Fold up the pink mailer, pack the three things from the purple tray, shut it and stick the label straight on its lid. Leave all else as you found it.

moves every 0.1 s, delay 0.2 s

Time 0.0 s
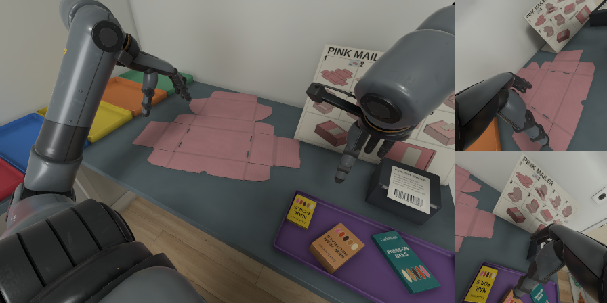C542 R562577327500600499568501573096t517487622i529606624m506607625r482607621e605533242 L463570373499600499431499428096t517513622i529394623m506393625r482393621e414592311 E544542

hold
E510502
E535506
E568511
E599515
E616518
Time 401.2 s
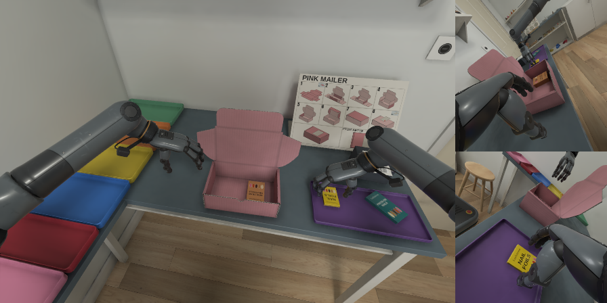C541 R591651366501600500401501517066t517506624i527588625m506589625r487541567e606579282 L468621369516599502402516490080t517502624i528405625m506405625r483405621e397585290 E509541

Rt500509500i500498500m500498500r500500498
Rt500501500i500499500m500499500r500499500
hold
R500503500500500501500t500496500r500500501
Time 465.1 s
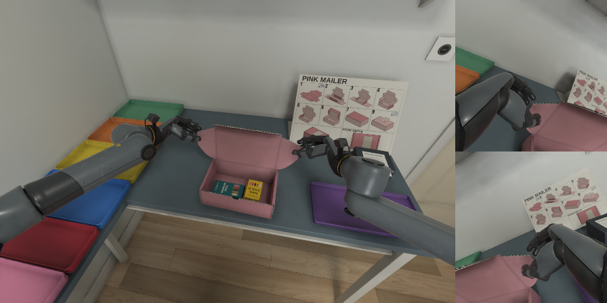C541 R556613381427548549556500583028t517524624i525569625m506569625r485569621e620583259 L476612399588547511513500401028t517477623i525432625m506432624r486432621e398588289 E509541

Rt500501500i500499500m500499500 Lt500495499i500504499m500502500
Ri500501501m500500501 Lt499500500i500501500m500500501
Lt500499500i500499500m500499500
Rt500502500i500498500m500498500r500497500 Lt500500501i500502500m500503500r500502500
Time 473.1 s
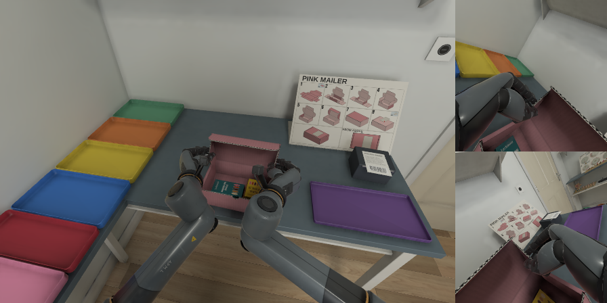C541 R537617366483534592598500519004t516536623i524557626m506556626r487551620e583621258 L486616377560533573577501437003t516463624i524443626m506445627r487450620e435629254 E509541

Lt502490497m500506497
L506504501
hold
R496504502t502510498i499485495m500497499 Lt503488496i499513496
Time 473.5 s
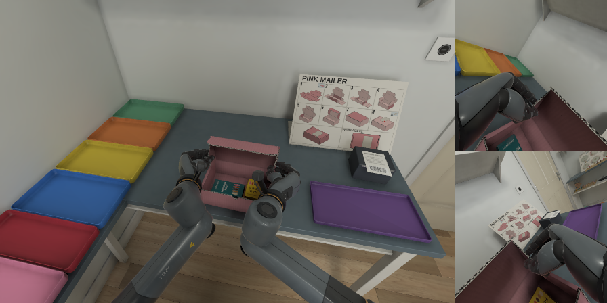C541 R537618365482533593598500519004t516536623i524557626m506555625r487551620e583622256 L486617376560532573577501436003t516464624i524443626m506445627r487450620e435629253 E509541

R496506501500497500500t503515495i498482493m500496498r500499500e499502496 L505505498500503499500t503482494i499516494m500508496
R495508499501497500500t503516495m500495498e497504491 L504507496t503481493r500501500
R495509497502497501500i499483493e497505489 L504509495501503498500
R495510496502497501500r500499500e497505488 L504510495501504498500i499516494m500509496
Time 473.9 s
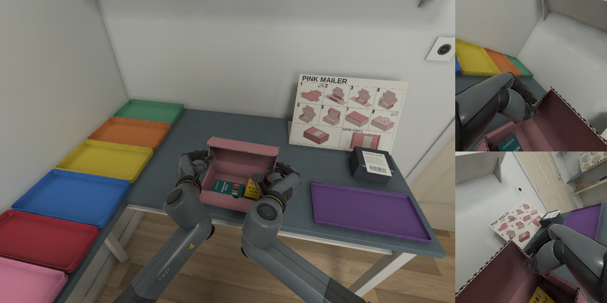C541 R537619364482531593598499520003t517537623i524557626m506555625r487551620e582623254 L486618375561530574577501436002t516463624i524443626m506445627r487450620e435630251 E509541

R495511495502496501500e497505487 L504510495501504498500
R494511496502496501500e498505487 L503511495502504498500
R494512495502496501500e498504488 L503512495502504498500t505483494m500510495r500501500
R494512495502497501500e498504488 L504512495501504497500
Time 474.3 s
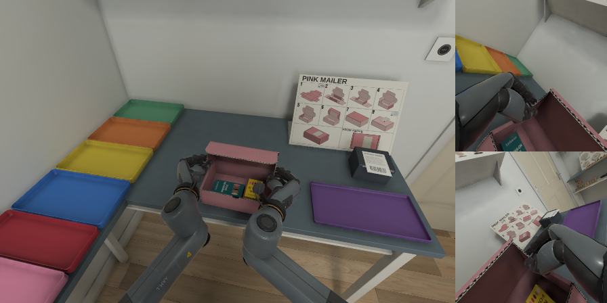C541 R536622362480526594598499521002t516538623i524557626m506556626r487550620e581625249 L485621372562525574576501435001t515462623i524443626m506444627r487451620e435630246 E509541

R495512497502497501500t504514495m500494496r500499500e497504489 L504511496501504497500
R495512497502496501500e497503489 L504512496501504498500
R495511498501496501500e497503489 L504511497500503498500
R495509498501496501500e497503491 L504510498500503499500t507483494i499516494r500503499
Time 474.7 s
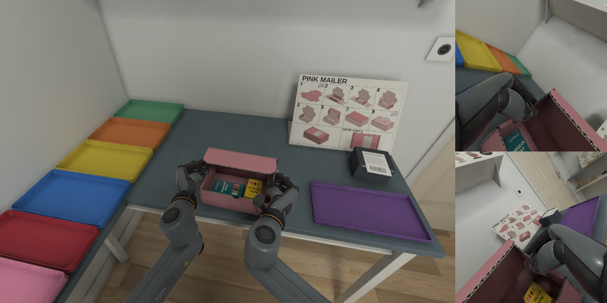C541 R536625359479521596598499521002t516538623i524557626m506556625r487549620e579626244 L484625370564520574575501434001t515462623i524444626m506444627r487450621e436630241 E509541

R495507500500497501500 L505508499
R495504501 L505505500
Rt505514496m500494498r500498499
hold
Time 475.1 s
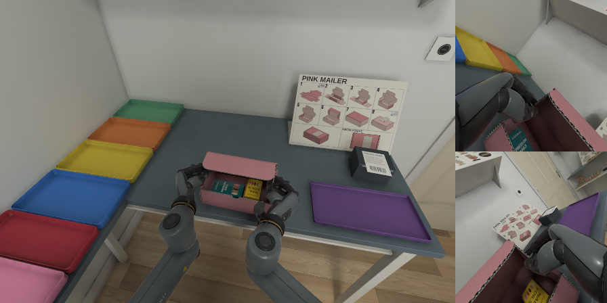C541 R536627359478519596598499522002t516538623i524556625m506556625r487549620e578627242 L483626370565518574575502434001t516463624i524444626m506445626r487452620e437630239 E509541

R496503501t504511497i499487495m500495498r500499499 Lt504487496i499512496m500507497
R498502500498496500500t501504499i500496499m500499499r500500501 L502501501498504500500t501496499i500504499m500503499
R501500499497495500500t499500500i500501500m500501500r500501500 L499500501497505501500t500501500i500499500m500499500r500499500
R500500499t499499500i500501500m500502500r500502500 L500500501t500501500i500499500m500499500r500498500
Rt500498500i500502500m500502500r500503500 L501500500t500501500i500498500m500498500r500497500
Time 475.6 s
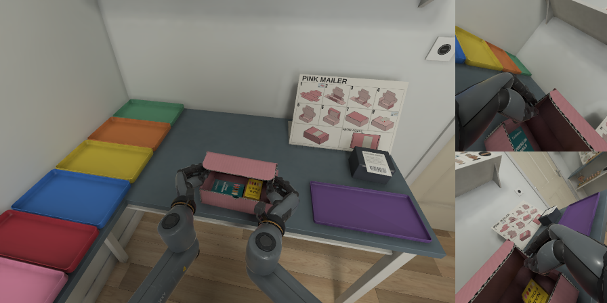C541 R536627358477520595597499524003t517537624i524557626m506556625r487549620e580627240 L483626369566519573574501433002t516463624i524444626m506445627r487453620e435630240 E509541

Rt500497499i500502499m500502499r500504500 Lt500502500i500498500m500497500r500497500
Rt500494499i501507499m500506499r499508500 Lt500505499i501493499m500492499r499492500
Rt500490500i501513499m500510499r499513500 Lt501511499i501488498m500488498r499484501
Rt500492501i501511499m500509500 Li501485498r499487501
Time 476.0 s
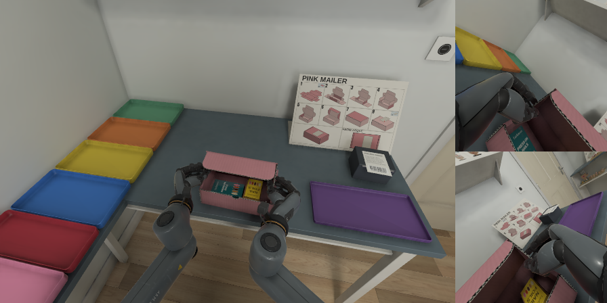C541 R536627358475521594597500526009t516535623i525561626m506559625r487552620e580627240 L483626369567520571572500431008t516466624i525441626m506441627r487450620e433630240 E509541

Rr499510501 Lt501505500i501492498m500495499r499491501
R500501500i500501499m500501500 L500500500i500499500r499494500
Rt501499500i500498500 Li500504501m500501500
Ri500496500
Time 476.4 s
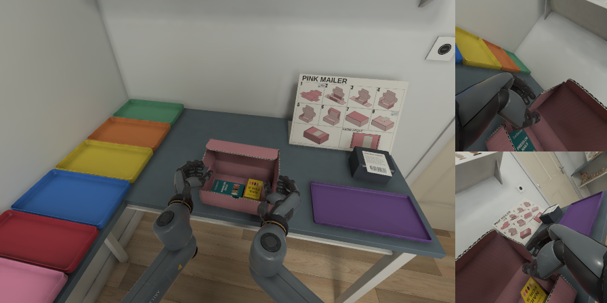C541 R536627358474521594596500526028t516526624i526573624m506568624r486566621e580627240 L483626369568521571572500431029t517475623i526428624m506431625r486435621e433629240 E509541

Ri500496501r500501500
Ri500495500
Li500502499
Ri500496500
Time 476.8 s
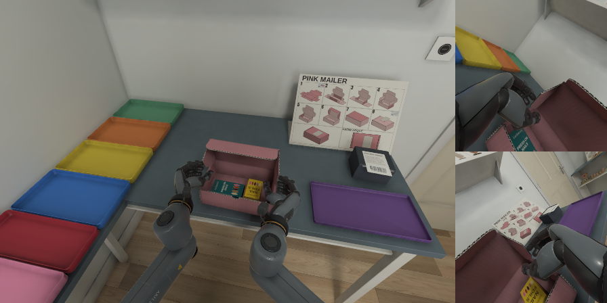C541 R536627358474521594596500526027t517525624i526570625m506568624r486568621e580627240 L483626369568521571572500431027t517474623i526431625m506432625r486432621e433629240 E509541

hold
hold
Ri500498499
hold
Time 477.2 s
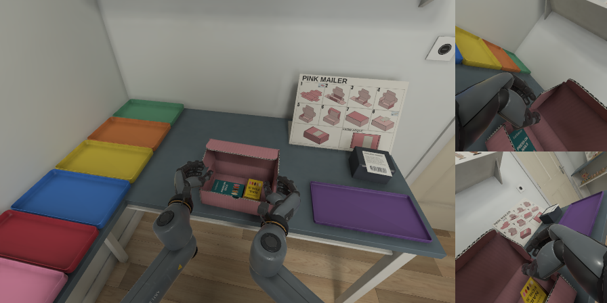C541 R536627358474521594596500526026t517525624i525568625m506568624r486568621e580627240 L483626369568521571572500431026t517474623i525431624m506432625r486432621e433629240 E509541

R499500496499499500500 L499500495500501500500i500502500
R498499488499497500500 L496500488499503501500
R498499481498495499500 L492499482499506502500
R500498478497493499500e508499473 L489499480498507502500
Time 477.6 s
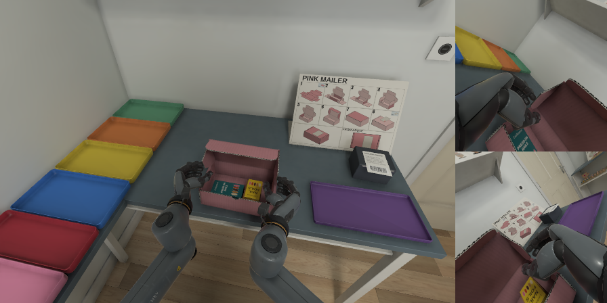C541 R536627355472522593596500528026t517525624i525567624m506568624r486568621e581627237 L482626367569521569571500429026t517474623i525432625m506432625r486432621e431629238 E509541

R504497479496492498500i500501500e509498470 L487499484497508503500i500499500
R508496483495491498500i500502500 L486498488497509504500i500499500
R511496488495491498500 L486497492496509505500
R512497491495492497500 L487496495496508505500
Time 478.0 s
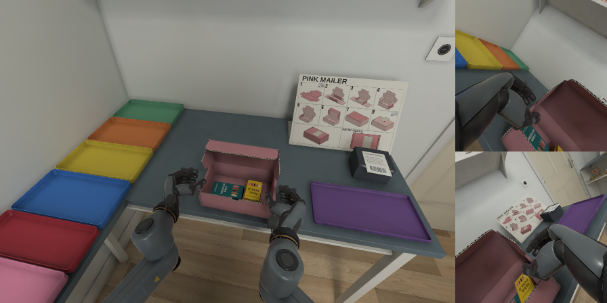C541 R537626346462529588592500540026t517525624i525567624m506568624r486568621e587625227 L477626360576527559562500421026t517474623i525432625m506432625r486432621e415623236 E509541

R513497492495493497500 L486496498497508505500
R512496494495493498500 L486496501497507505500
R509497496497495499500 L489497503498505503500
R504499498499498499500 L495499502
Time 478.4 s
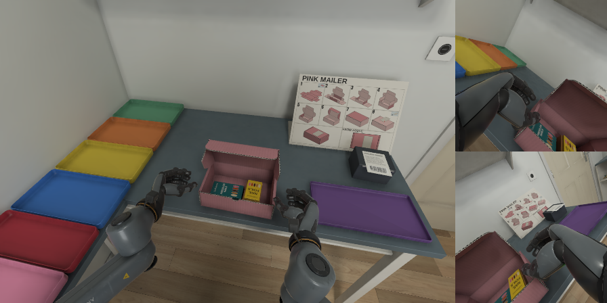C541 R542625342453537580586500550026t517525624i525568624m506568624r486568621e596620222 L471625358580536548552500414026t517474623i525432625m506432625r486432621e399612240 E509541

hold
hold
R500499500
R501499502500498500500t500495500i500505500m500505500r500505500 L499499501500502501500t500505500i500495500m500495500r500495500
R503498505501494499500 L499498504501506501500
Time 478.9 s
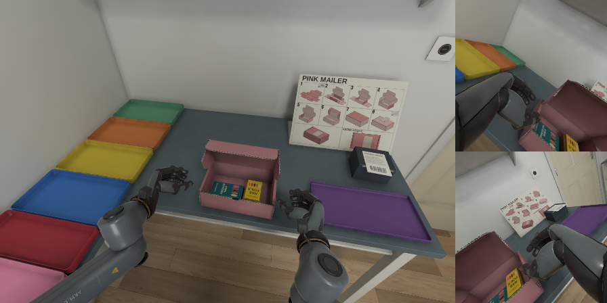C541 R543625342452538579586500552026t517525624i525568624m506568624r486568621e598619221 L470624359580537547550500413026t517474623i525432625m506432625r486432621e396610241 E509541

R504497507501491499500 L498496507501508501500
R505496509501490499500e510492500 L498495508502510500500
R505496509501489498500e509493500 L498496509502511500500
R505496509501488498500 L498496509502511501500
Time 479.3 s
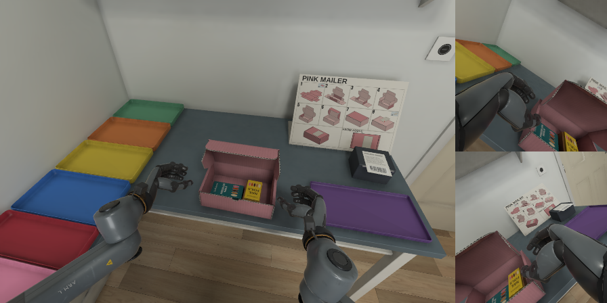C541 R544624344444538573579498562036t517521624i526573624m506573624r485573621e602616222 L469623361585537538540502408035t517479623i526427625m506427625r485427621e392605246 E509541

R505496510502488499500 L498496510502511501500
R506496510502488499500 L499496511502512501500
R506496510502487498500 L499495511502512501500
R506496511502486498500 L499495511502513501500
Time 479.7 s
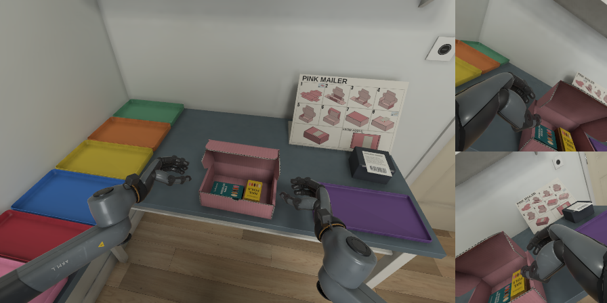C541 R545622348432538563566495575036t517520624i526573624m506573624r485573621e609611224 L469621365590537523523506403035t517479623i526427625m506427625r485427621e388598254 E509541

R506496512501486498500 L500496512503513501500
R507496512501486498500 L501496513503513501500
R507496512502486498500 L502496513502514501500
R506496512502486498500 L502495512502514501500e505491526
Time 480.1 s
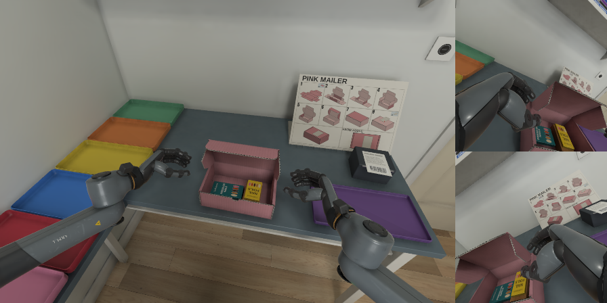C541 R547620353421539548548491587036t517520624i526573624m506573624r485573621e616603230 L469620370592538507503510401035t517479623i526427625m506427625r485427621e387591265 E509541

R505496512502486498500 L502495512503513501500
R506496512502485498500 L504496512503514501500
R506495514501485498500 L505495513502514502500
R506495516501486498500 L506496514502513502500
